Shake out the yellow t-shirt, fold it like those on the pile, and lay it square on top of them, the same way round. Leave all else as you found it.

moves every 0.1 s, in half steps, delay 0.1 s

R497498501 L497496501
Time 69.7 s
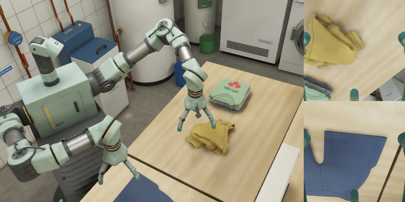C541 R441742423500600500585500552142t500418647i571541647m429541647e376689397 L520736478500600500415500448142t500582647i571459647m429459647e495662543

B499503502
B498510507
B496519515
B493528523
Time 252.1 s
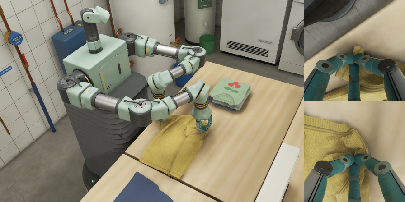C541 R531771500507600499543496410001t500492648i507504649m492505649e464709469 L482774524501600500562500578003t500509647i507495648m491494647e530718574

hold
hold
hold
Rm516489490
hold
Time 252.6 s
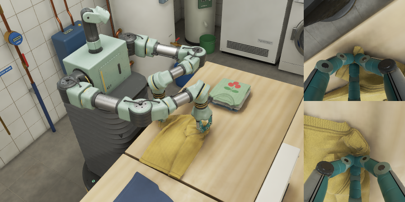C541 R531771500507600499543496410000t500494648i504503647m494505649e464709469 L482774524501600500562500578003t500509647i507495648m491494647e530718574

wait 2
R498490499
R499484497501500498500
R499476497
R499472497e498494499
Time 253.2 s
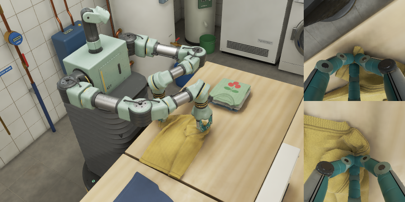C541 R531770499507600499543496410000t500493648i505503647m494504649e464709469 L482774524501600500562500578003t500509647i507495648m491494647e530718574

R499470497e501494503
R500470496499500497500
R502468496
R501466498
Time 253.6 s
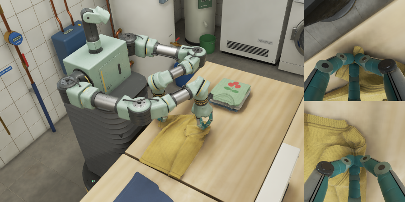C541 R531765499508600499543496410000t500493648i505503647m494504649e463707468 L482774524501600500562500578003t500509647i507495648m491494647e530718574

R503464499501500498500t500503498i498498499m504498497
R501464498
R502468496499500497500t500504497i497497498m505497496
R502470496499500497500t500507497i493495496m509495495
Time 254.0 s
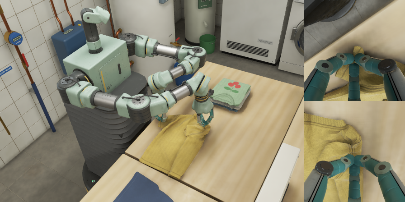C541 R532759499509600499543495410000t500492648i505504648m493504649e463703468 L482774524501600500562500578003t500509647i507495648m491494647e530718574

R502474496t500509495i491494494m511493493
R499478497t500510495i490493494m512493493
Ri491494494
Ri490493494m512493493
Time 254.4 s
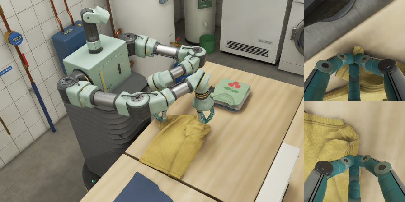C541 R533755498510599499543495410000t500493648i505504647m493504648e463700469 L482774524501600500562500578003t500509647i507495648m491494647e530718574

R498496499
hold
Ri490494494
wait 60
R488498502502498501500m512494493
R479498504503496503500t500504497i496497496m507497495
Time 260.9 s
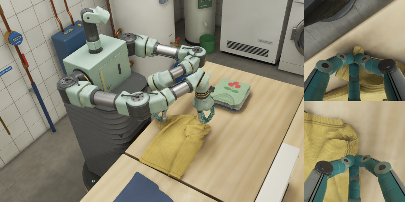C541 R533755498510599499543495410000t500493648i505504647m493504648e463700469 L482774524501600500562500578003t500509647i507495648m491494647e530718574

R469498507503492508500t500493499i506503499m496503498 Lt500489495
R466498510504490510500t500485499i514507499m487507498
R462504513506490511500i515508500m487508499
R462508515506490511500t500489500
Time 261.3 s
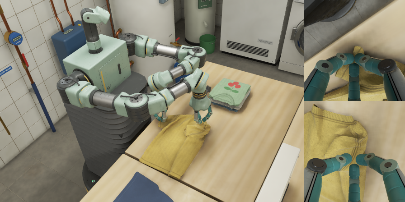C541 R528755499505600501547499412015t500483647i512507646m487507646e462699467 L482774524501600500562500578003t500509647i507495648m491494647e530718574

R462514515505488513500t500495500
R464516514507486514500
R467520512507486514500
R469520511507488514500
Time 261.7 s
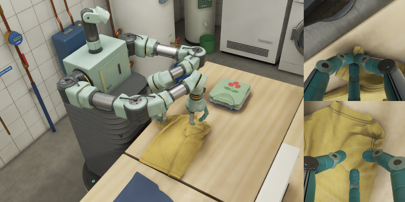C541 R521758502496600506555507417032t500476647i521512646m480512646e461701465 L482774524501600500562500578003t500509647i507495648m491494647e530718574

R472524510504492510500
R475528509502494505500
R479538504
R483542500
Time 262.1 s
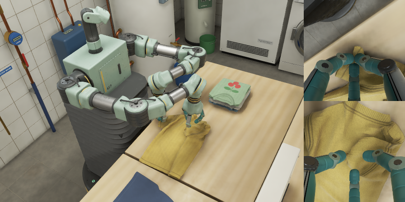C541 R517763504492599508558511419032t500476647i521512646m480512646e461704464 L482774524501600500562500578003t500509647i507495648m491494647e530718574

R488542497
R492534499
R494520500
R496506500
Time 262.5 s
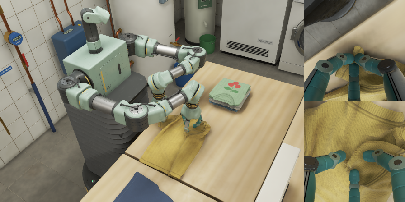C541 R515770504491599508558511419032t500476647i521512646m480512646e460709463 L482774524501600500562500578003t500509647i507495648m491494647e530718574

hold
R497498501
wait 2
R497500501
hold
R497502501
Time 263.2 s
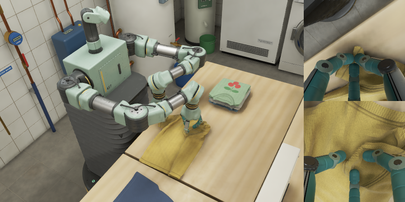C541 R515771504491599508558511419032t500476647i521512646m480512646e460710462 L482774524501600500562500578003t500509647i507495648m491494647e530718574

hold
R497502501
R498502499
R497502501
